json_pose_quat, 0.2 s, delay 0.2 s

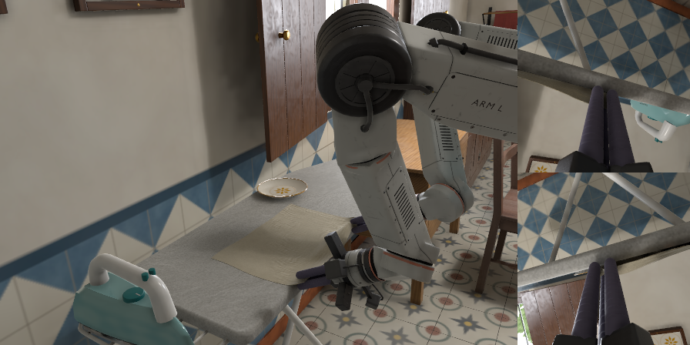R 550 -5 886, 88 0 -48, -23 87 -44, 10. L 550 275 886, 88 -1 -48, -24 87 -44, 9. Camera 157 949 1411, 55 -76 -34, -82 -57 -7
{"right": {"position": [0.550, -0.005, 0.886], "rotation": [0.494, -0.220, 0.830, -0.133], "gripper": 0.010}, "left": {"position": [0.550, 0.275, 0.886], "rotation": [0.491, -0.222, 0.832, -0.134], "gripper": 0.009}}

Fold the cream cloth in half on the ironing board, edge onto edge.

{"right": {"position": [0.548, -0.004, 0.890], "rotation": [0.494, -0.220, 0.831, -0.132], "gripper": 0.005}, "left": {"position": [0.550, 0.276, 0.890], "gripper": 0.000}}
